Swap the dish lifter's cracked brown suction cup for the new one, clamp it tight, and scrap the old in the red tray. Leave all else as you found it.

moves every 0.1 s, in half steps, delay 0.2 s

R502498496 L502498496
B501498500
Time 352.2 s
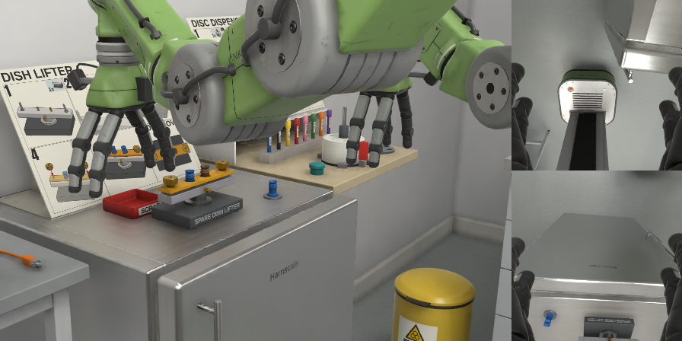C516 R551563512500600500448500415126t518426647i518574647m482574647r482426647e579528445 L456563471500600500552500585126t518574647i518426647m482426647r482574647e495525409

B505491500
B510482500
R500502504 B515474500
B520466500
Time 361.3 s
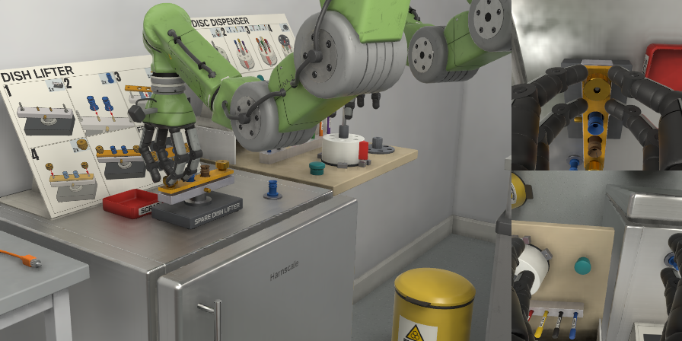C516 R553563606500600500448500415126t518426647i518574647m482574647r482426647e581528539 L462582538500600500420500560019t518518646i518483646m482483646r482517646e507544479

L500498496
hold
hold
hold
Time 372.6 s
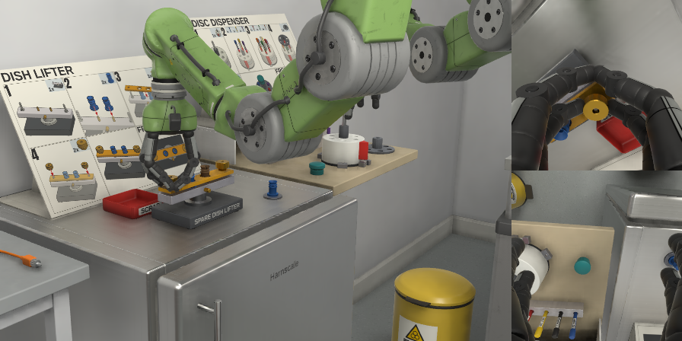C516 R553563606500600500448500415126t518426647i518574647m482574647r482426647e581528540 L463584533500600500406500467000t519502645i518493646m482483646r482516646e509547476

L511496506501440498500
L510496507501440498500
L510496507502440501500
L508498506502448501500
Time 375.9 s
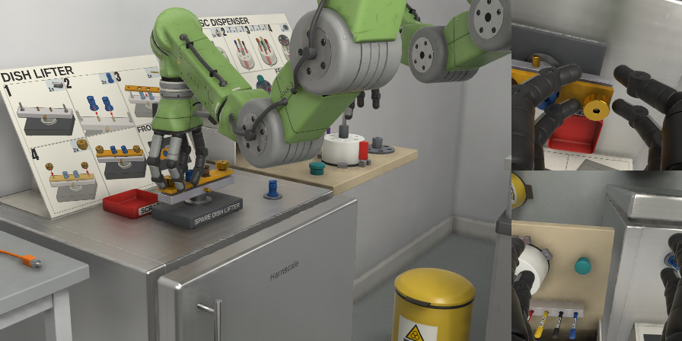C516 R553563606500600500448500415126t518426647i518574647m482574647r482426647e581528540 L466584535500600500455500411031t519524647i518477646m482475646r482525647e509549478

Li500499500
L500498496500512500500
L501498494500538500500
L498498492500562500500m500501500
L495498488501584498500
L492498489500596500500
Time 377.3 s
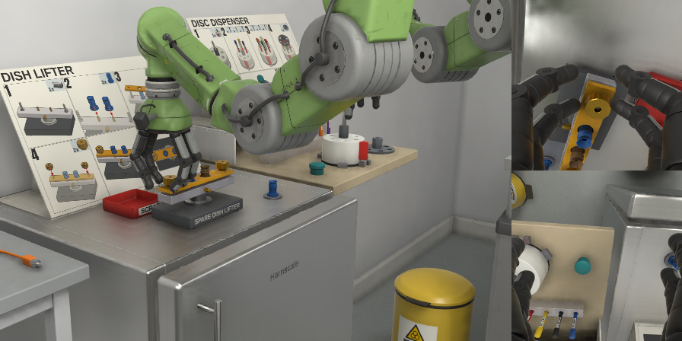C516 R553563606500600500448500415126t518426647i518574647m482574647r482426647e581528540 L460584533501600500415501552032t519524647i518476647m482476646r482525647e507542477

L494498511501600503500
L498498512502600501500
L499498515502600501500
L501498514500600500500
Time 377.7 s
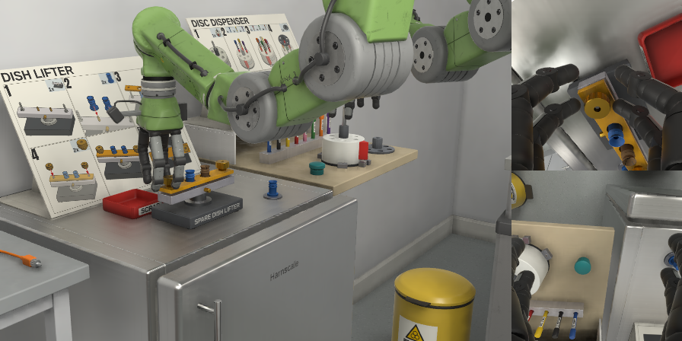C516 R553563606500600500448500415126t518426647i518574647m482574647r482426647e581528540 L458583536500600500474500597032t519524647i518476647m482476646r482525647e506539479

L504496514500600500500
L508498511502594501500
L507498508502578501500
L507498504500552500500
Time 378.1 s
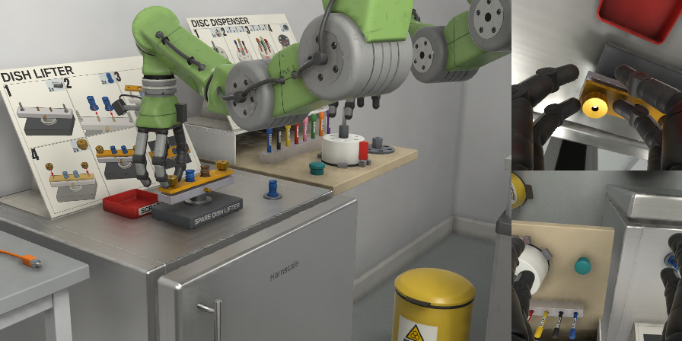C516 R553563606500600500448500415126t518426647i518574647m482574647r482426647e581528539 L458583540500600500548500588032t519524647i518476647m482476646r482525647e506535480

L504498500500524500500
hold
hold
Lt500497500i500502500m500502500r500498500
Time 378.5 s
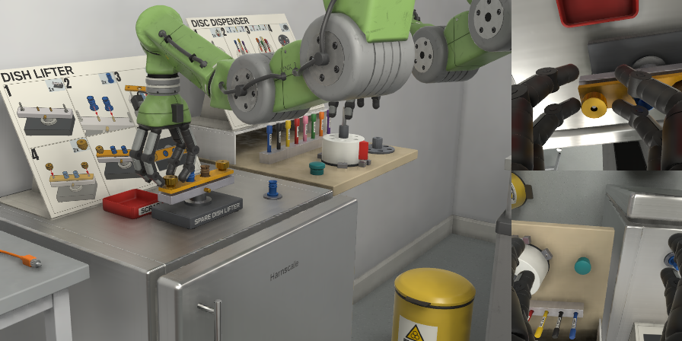C516 R553563606500600500448500415126t518426647i518574647m482574647r482426647e581528539 L459583541500600500573500568032t519524647i518476647m482476646r482524647e506534481

Lt500494500i500505500m500505500r500495500
hold
Lt500494500i500505500m500505500r500495500
Lt500494500i500505500m500499500r500495500
Lt500494500i500505500m500499500r500495500
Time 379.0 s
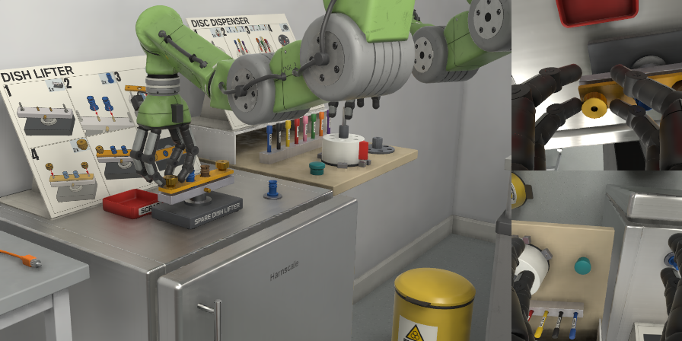C516 R553563606500600500448500415126t518426647i518574647m482574647r482426647e581528540 L459583541500600500573500569022t519518647i518480647m482479647r482520647e506534481

Lt500494500i500505500r500499500
Lt500494500i500505500
Lt500494500i500505500
Lt500494500i500505500
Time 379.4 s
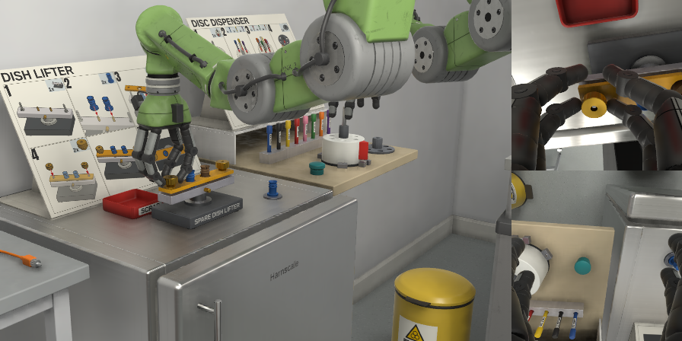C516 R553563606500600500448500415126t518426647i518574647m482574647r482426647e581528540 L459583541500600500573500569009t519511647i518485647m482477647r482518647e506534481

Li500505500
Li500505500
Li500505500
Lt500497499i500503499m500504499r500496499
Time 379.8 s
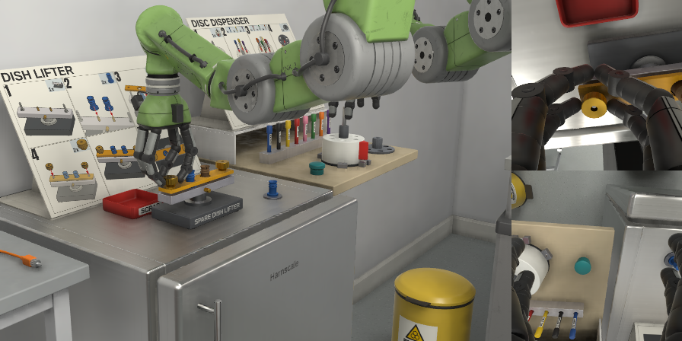C516 R553563606500600500448500415126t518426647i518574647m482574647r482426647e581528540 L459583541500600500573500569000t519505647i518491647m482477647r482518647e506534481

Lt500491496i500510495m500512496r500488496
Lt500485492i500519489m500521492r500479491
Lt500481489i500525485m500527488r500473487
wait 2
L497498496500480500500
L497498494500458500500r500475488
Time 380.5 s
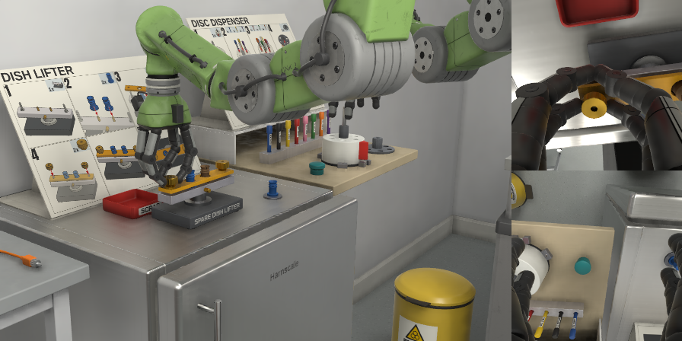C516 R553563606500600500448500415126t518426647i518574647m482574647r482426647e581528540 L459583541500600500573500569000t519503646i518493646m482480646r482516646e506535481

L495498488500438500500
L496498486500424500500
L497498485500418500500
L497498485500418500500
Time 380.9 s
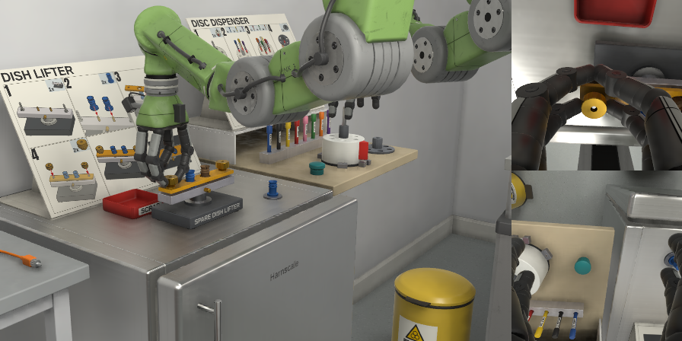C516 R553563606500600500448500415126t518426647i518574647m482574647r482426647e581528540 L458583540500600500544500590000t519503646i518493646m482480646r482516646e505536480

L500498484500418500500
L501498485500418500500
L504498484500416500500m500525489
L506498485500418500500
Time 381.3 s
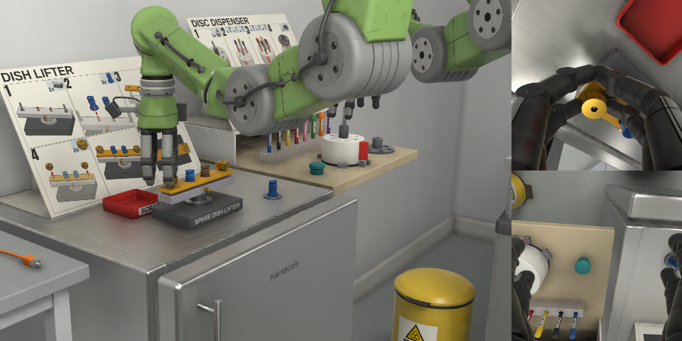C516 R553563606500600500448500415126t518426647i518574647m482574647r482426647e581528539 L457583537500600500484500599000t519503646i518493646m482481646r482516646e506539479

L508498486500418500500
L509498487500418500500
L513498489500418500500
L515498490499418497500
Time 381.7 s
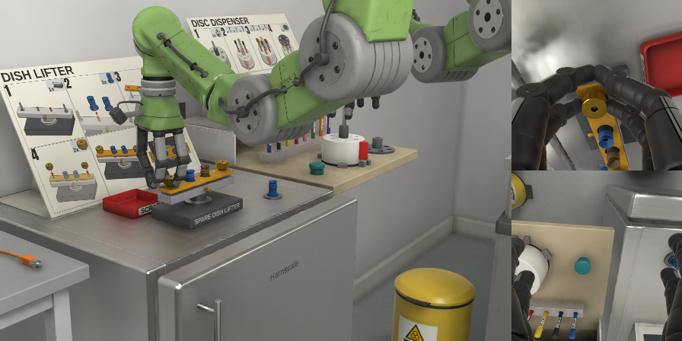C516 R553563606500600500448500415126t518426647i518574647m482574647r482426647e581528539 L458583534499600500429499571000t519503646i518493646m482481646r482516646e507542477

L515498492499418497500
L516496495500418500500
L517496498500418500500
L518496501501418498500
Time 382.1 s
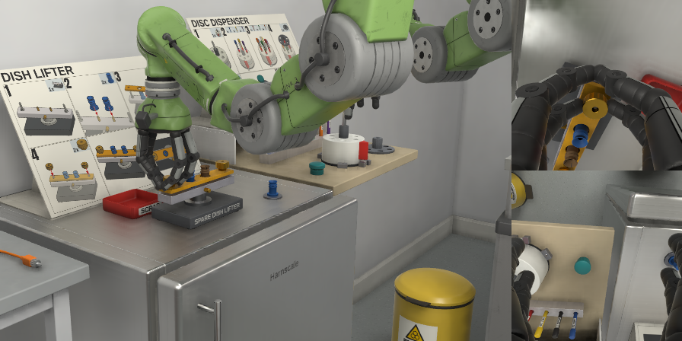C516 R552563606500600500448500415126t518426647i518574647m482574647r482426647e581528539 L461583533500600500401500516000t519503646i518493646m482481646r482516646e508545476

L517496502501418498500
L516496504500418500500
L515496506500418500500
L512494507501420498500
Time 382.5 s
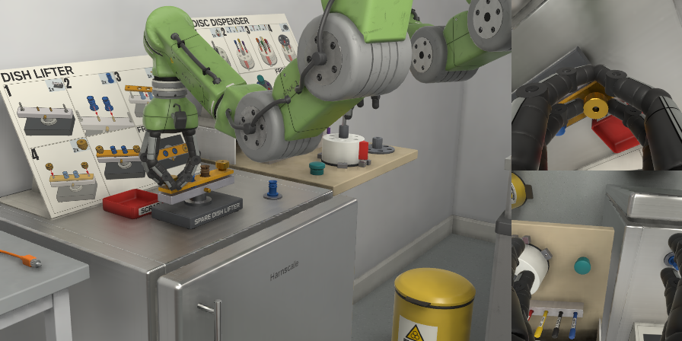C516 R552563606500600500448500415126t518426647i518574647m482574647r482426647e581528539 L464583533500600500411500455000t519503646i518493646m482482646r482517646e509547476

L511494506501432498500
L508494506500448500500
L505496503502470501500
hold
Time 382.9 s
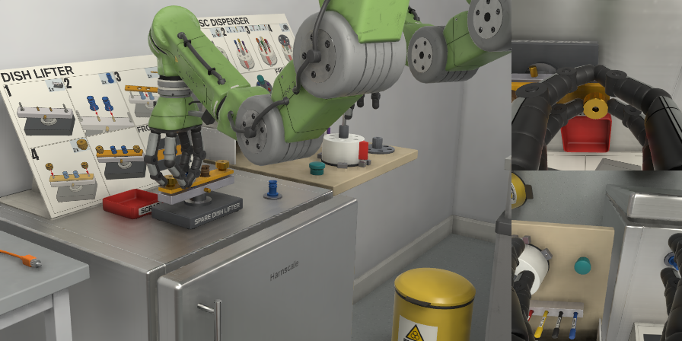C516 R552563606500600500448500415126t518426647i518574647m482574647r482426647e581528539 L466583535500600499447499415000t519503646i518493646m482482646r482517646e509548477

hold
hold
L503494499
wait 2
L502498496500500500500
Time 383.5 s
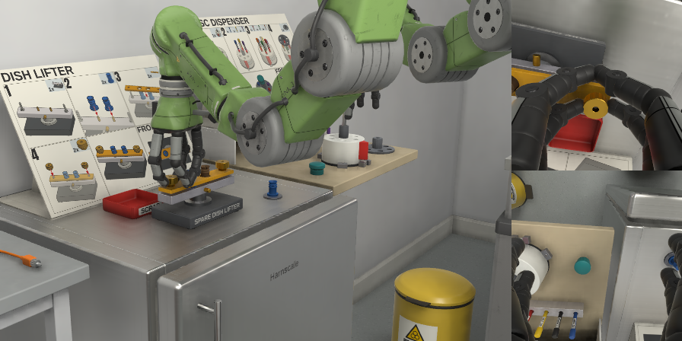C516 R552563606500600500448500415126t518426647i518574647m482574647r482426647e581528539 L466583535500600500455500411000t519503646i518493646m482482646r482517646e509548477

hold
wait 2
L502498496500500500500
hold
hold
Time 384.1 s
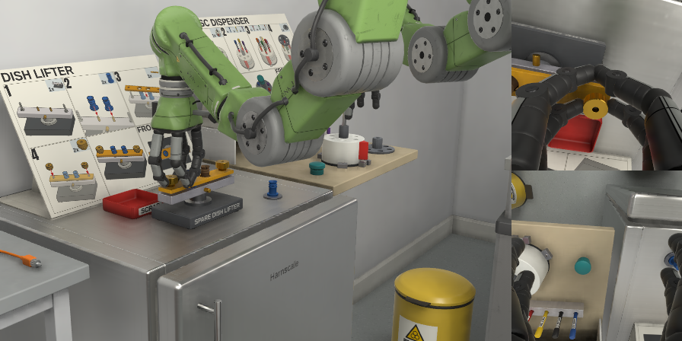C516 R553563606500600500448500415126t518426647i518574647m482574647r482426647e581528539 L466583535500600500456500410000t519503646i518493646m482482646r482517646e509548477

hold
Lt499484491m500523490
Lt499494495i500514492m500516494r500483493
Lt500510499i500496498m500503499r500497498
Lt500520500i500484500m500495500r500507500
Lt500519501i500483501m500494500r500508500
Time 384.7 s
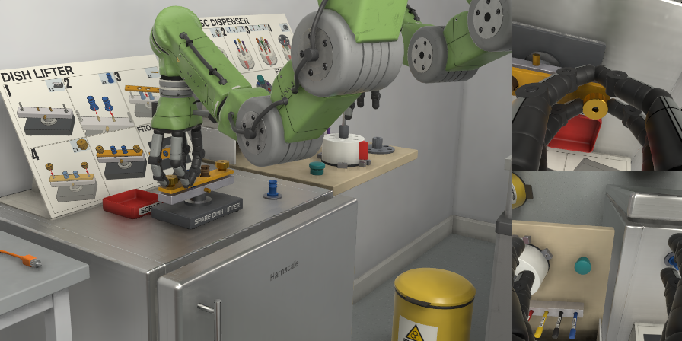C516 R553563606500600500448500415126t518426647i518574647m482574647r482426647e581528539 L466583535500600499456499410000t518505645i518493645m482481646r482517646e509548478

Li500486502r500508500
Lr500504500
Lr500501500
Lm500500501r500499500
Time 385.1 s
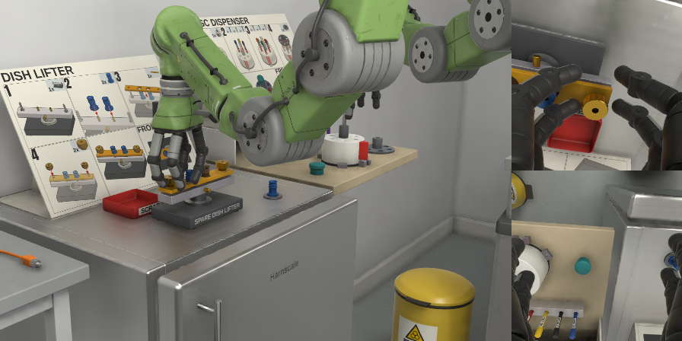C516 R553563606500600500448500415126t518426647i518574647m482574647r482426647e581528540 L466583535500600499456500410032t518524646i518476646m482475646r482525646e509548477

hold
L499498497500508500500
L497498496502530501500m500501500
L497498494502556501500
L493496492500578500500
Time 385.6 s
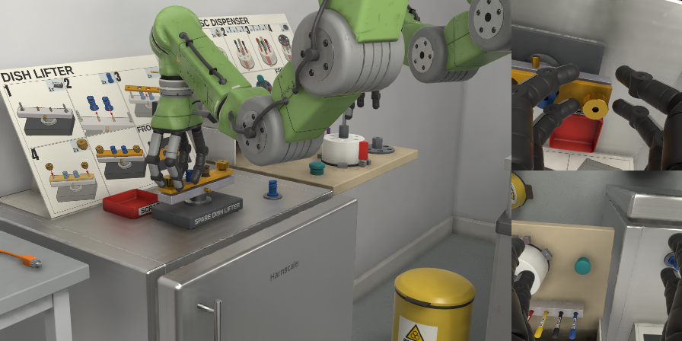C516 R553563606500600500448500415126t518426647i518574647m482574647r482426647e581528540 L466583535500600500447500415032t518524646i518476646m482475647r482524646e509548477

L490498490500594500500
L487498491500600500500
L487498491500600500500
L485498494500600500500
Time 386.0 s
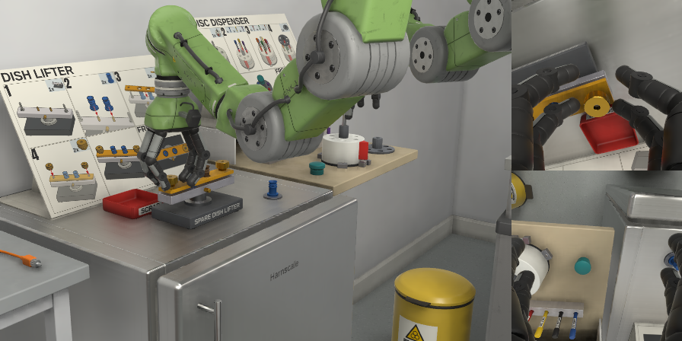C516 R553563606500600500448500415126t518426647i518574647m482574647r482426647e581528540 L463583533500600500406500466032t518524646i518476646m482476647r482524646e509546476

L486500497500600500500
L488500501500600500500
L489498503502600501500
L489498508502602501500
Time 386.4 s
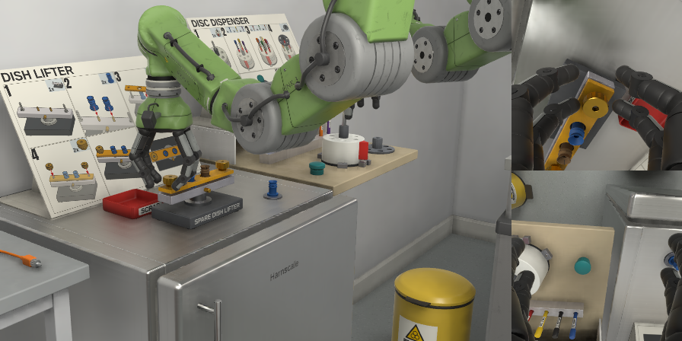C516 R553563606500600500448500415126t518426647i518574647m482574647r482426647e581528540 L460583533500600499408501539032t518524646i518476646m482476647r482524646e507543477

L491500509502600501500
L493498512502600501500
L495496513500600500500
L498496512500600500500
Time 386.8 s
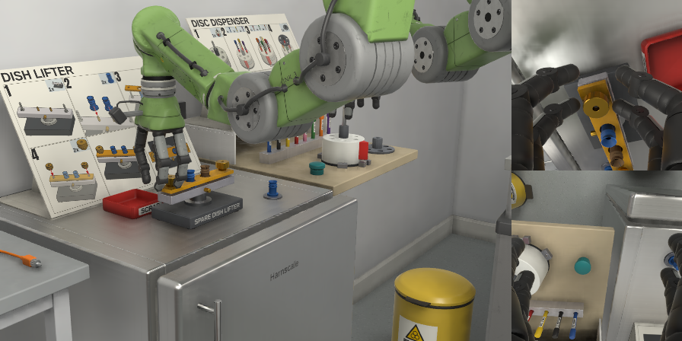C516 R553563606500600500448500415126t518426647i518574647m482574647r482426647e581528540 L458583536500600500469500595032t518524646i518476646m482476647r482524646e506539478

L501498512502602501500
L505498512502600501500
L508498511502596501500
L507500508502582501500
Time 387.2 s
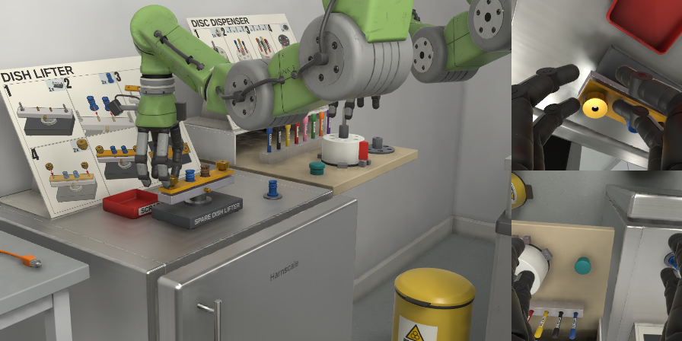C516 R553563606500600500448500415126t518426647i518574647m482574647r482426647e581528539 L458583539500600500534500594032t518524646i518476646m482476647r482524646e505535480

L506500506502562501500
L505500503500534500500
hold
hold
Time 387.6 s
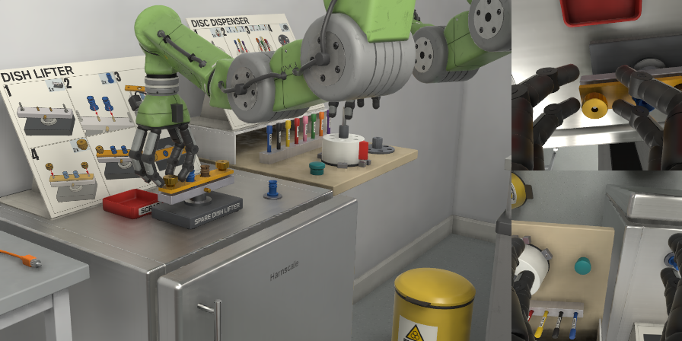C516 R553563606500600500448500415126t518426647i518574647m482574647r482426647e581528540 L459583541500600500573500568032t518524646i518476646m482476647r482524646e506534481

Lm500501500
Lt500495500i500504500m500506500r500496500
hold
Li500504500m500506500r500496500
Lt500495500i500504500m500501499r500496500
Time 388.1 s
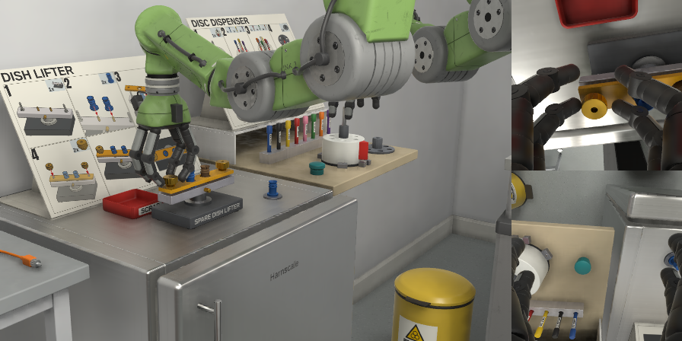C516 R553563606500600500448500415126t518426647i518574647m482574647r482426647e581528540 L459583541500600500573500568026t518521646i518479646m482479647r482522646e506534481

Li500504500m500500499r500496500
L501498498t500496500i500504500r500496500
Lt500496500i500504500r500496500
Lt500496500i500504500r500501500
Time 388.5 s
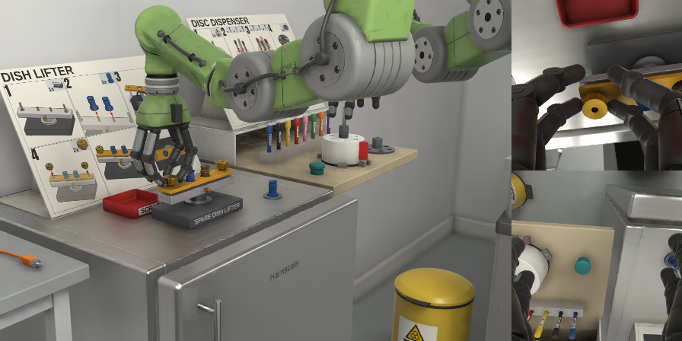C516 R553563606500600500448500415126t518426647i518574647m482574647r482426647e581528539 L459583541500600500573500568017t518516646i518483646m482478647r482518646e506534481

Lt500496500i500504500r500501500
Lt500496500i500504500
Lt500496500i500504500
Lt500496500i500505500
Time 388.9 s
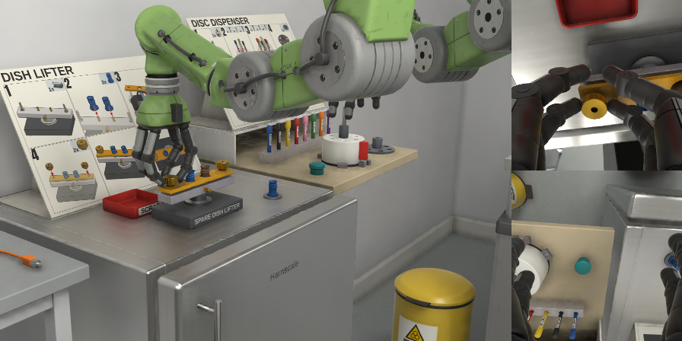C516 R553563606500600500448500415126t518426647i518574647m482574647r482426647e581528540 L459583541500600500573500568008t518511646i518487646m482478647r482519647e506534481

Lt500496500i500505500
Lt500496500i500505500
Lt500497500i500505500
Lt500498499i500504498m500505499r500495499
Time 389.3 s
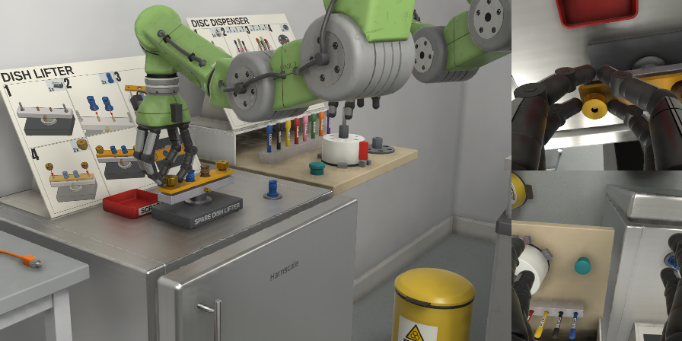C516 R553563606500600500448500415126t518426647i518574647m482574647r482426647e581528540 L459583541500600500573500568000t518506647i518492647m482478647r482519647e506534481

Lt500492495i500512493m500514495r500486495
Lt500486492i500520488m500522491r500478490
Lt500484491i500523486m500526489r500475488
Lm500525489
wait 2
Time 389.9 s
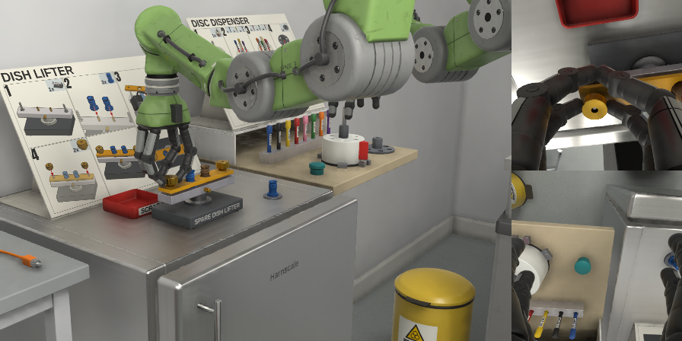C516 R553563606500600500448500415126t518426647i518574647m482574647r482426647e581528540 L459583541500600500573500568000t518505645i518494645m482481646r482516646e506534481

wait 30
L498498495500480500500
L498498492500456500500
L497496489500436500500
L496496486500424500500
